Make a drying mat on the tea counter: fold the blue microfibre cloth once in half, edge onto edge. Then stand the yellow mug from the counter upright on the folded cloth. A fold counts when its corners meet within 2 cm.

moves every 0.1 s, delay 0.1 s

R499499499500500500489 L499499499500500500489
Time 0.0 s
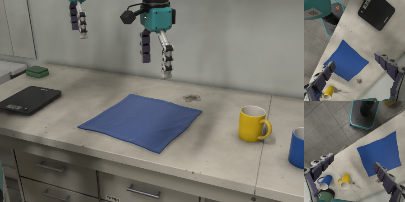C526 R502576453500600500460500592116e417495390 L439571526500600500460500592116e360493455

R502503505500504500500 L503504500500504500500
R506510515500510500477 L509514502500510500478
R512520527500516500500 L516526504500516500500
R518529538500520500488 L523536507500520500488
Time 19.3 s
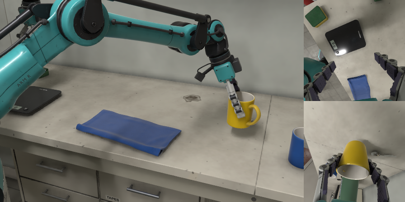C526 R566619486542590491522500598077e460535426 L392595556500600500551500586116e366492461

R431495505
R430496505
R430496505
R430497505
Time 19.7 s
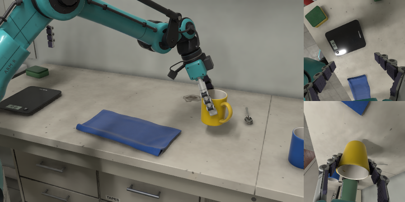C526 R545618489542590491522500598077e448523425 L392595556500600500551500586115e366492461

R431498505
R431498505
R431499505
R430500505
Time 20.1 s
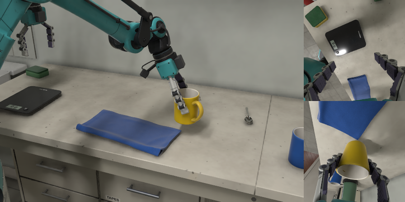C526 R524618491542590491522500598077e438514423 L392595556500600500551500586115e366492461

R430502505
R431504506
R431507506
R434510506
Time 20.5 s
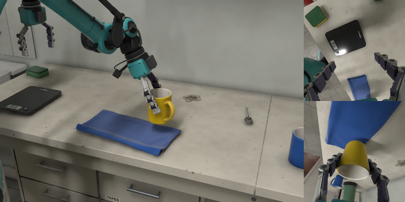C526 R502619492542590491522500598077e429509422 L392595556500600500551500586115e366492461

R443515504
R457518503
R473519501
R486518501
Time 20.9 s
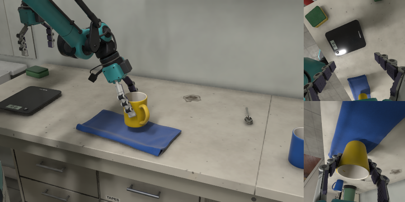C526 R484623494542590491522500598077e422508424 L392595556500600500551500586115e366492461

R494513500
R498508499
hold
R499500499
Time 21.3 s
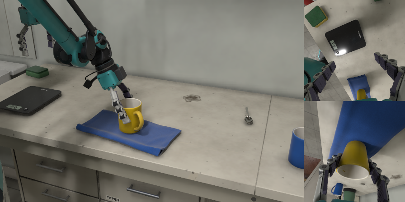C526 R481629495541591490522500598077e422510427 L392595556500600500551500586115e366492461

hold
hold
R499499499500500500539
hold
hold
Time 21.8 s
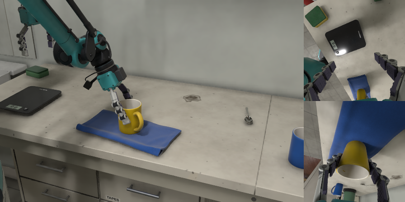C526 R481629495541591490522500598078e422510427 L392595556500600500551500586115e366492461

hold
hold
hold
R497492499
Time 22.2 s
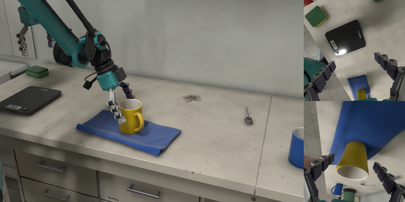C526 R480629495541591490522500598116e422510427 L392595556500600500551500586115e366492461

R492481500
R485466502
R479453503
R475442504
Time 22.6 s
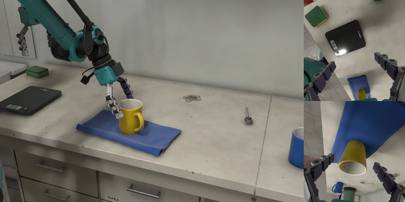C526 R478623495541591490522500598116e421508425 L392595556500600500551500586116e366492461

R475434504
R478435503
R482442502
R487456501
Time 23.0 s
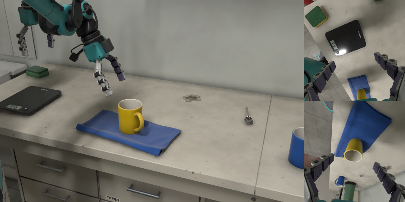C526 R471604497541591490522500598116e414502416 L392595555500600500551500586115e366492461

hold
hold
hold
R499497499
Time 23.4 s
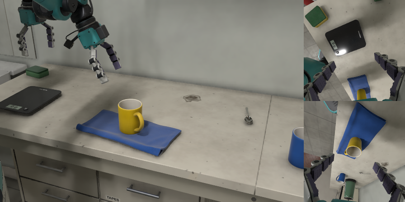C526 R468596498541591490522500598116e412499411 L392595556500600500551500586115e366492461

hold
hold
hold
hold
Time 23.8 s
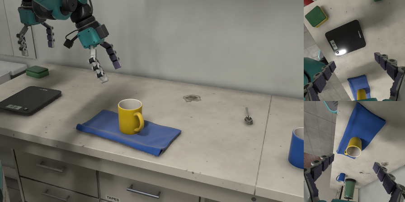C526 R468596498541591490522500598116e412499411 L392595556500600500551500586116e366492461

hold
hold
hold
hold
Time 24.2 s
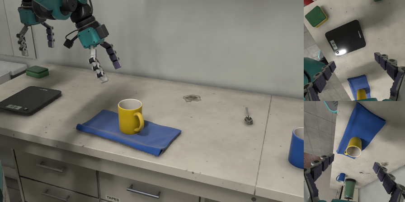C526 R468596498541591490522500598116e412499411 L392595556500600500551500586115e366492461

done
